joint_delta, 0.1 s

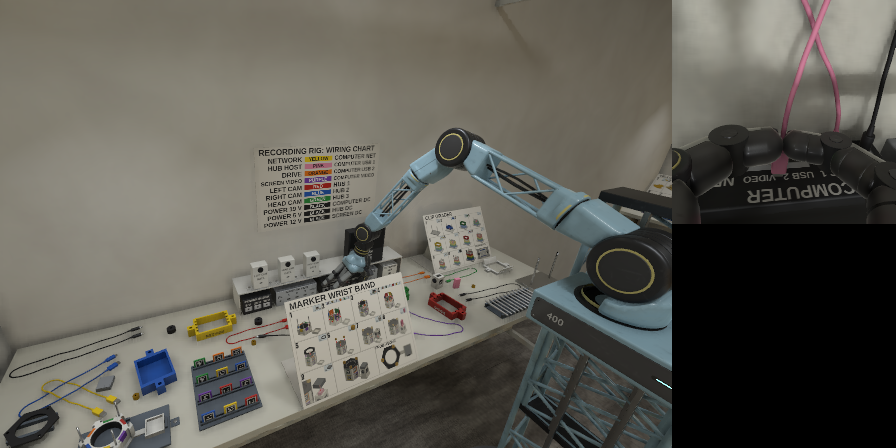R joints 87 68 15 81 -19 22 -65, 262 -783 850, 14 -16 -98, 99 -1 14, 0, tips 0 -13 158, 30 110 168, 0 9 161, -30 110 169. Torso joints 690. Base. Camera 896 220 1636, -44 -81 -39, -88 46 5

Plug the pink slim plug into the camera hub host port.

R501462506521505517503501t500505497i500494504m500492496r500503498 B500500500
